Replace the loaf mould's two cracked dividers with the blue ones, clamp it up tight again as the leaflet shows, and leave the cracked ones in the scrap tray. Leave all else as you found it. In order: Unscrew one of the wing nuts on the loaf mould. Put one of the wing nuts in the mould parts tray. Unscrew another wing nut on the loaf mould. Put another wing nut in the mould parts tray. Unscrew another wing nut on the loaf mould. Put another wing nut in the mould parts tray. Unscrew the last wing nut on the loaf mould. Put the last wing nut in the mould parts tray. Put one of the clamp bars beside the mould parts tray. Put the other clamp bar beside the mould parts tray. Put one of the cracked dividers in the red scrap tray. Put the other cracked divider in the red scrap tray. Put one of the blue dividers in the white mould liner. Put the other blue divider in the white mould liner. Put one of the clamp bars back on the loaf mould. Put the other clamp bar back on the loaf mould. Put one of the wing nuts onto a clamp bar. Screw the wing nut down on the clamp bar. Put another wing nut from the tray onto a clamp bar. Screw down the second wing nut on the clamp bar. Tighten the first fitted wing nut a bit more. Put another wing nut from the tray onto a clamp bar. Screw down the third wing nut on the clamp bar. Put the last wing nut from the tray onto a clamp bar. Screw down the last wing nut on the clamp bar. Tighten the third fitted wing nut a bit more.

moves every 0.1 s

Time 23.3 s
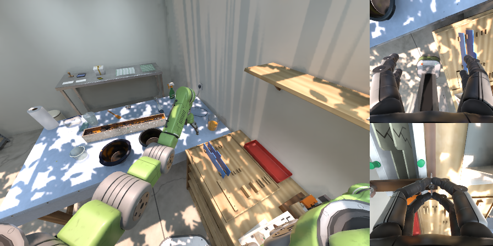C543 R644674279500600500408500460000t519493645i518507646m482506646r482494646e572616253 L497641380499600499600501505126t518574647i518426647m482426647r482574647e473602310

hold
hold
hold
R500498498500487500500
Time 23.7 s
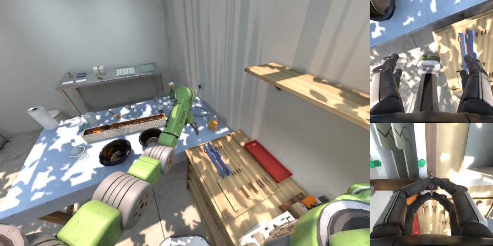C543 R644674279500600501409501457000t519493645i518507646m482506646r482494646e571616252 L497641380499600499600501505126t518574647i518426647m482426647r482574647e473602310

R500498498500472500500e502499501
R500498498500461500500t499509496i501484492m501485492r501516492
R500498498500455500500e502502501
R500498498500452500500
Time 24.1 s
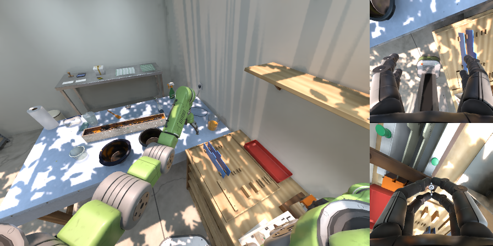C543 R644673279499600500448500415000t518493646i518507646m482507646r482493646e571615253 L497640380499600499600501505126t518574647i518426647m482426647r482574647e473602311

R500497498500451500500e501500501
R500497499501450500500e501501501 Le500495500
R500497499501451500500
R500497499501451500500e501500501
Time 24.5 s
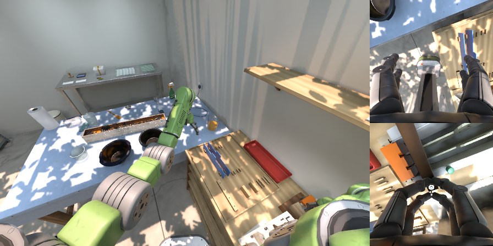C543 R643675279499600500516501401000t518493646i518507646m482507646r482493646e571616253 L497642380499600499600501505126t518574647i518426647m482426647r482574647e473602311

R500497499500451499500
R500497499500456499500
R500497499500464500500
R500497499500479500500
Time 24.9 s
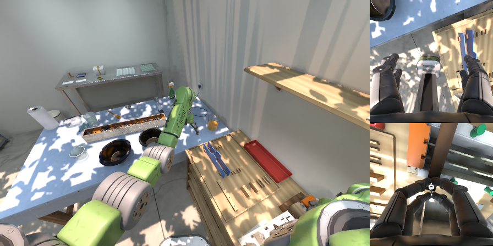C543 R643674279499600500567500426000t518493646i518507646m482506646r482493646e571615253 L496641380499600499600501505126t518574647i518426647m482426647r482574647e473602311

hold
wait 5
Rt500505498i500492497m500492497r500508496
Rt500501500i500499500m500499500r500501500
Rt500499500i500501500m500501500r500499500
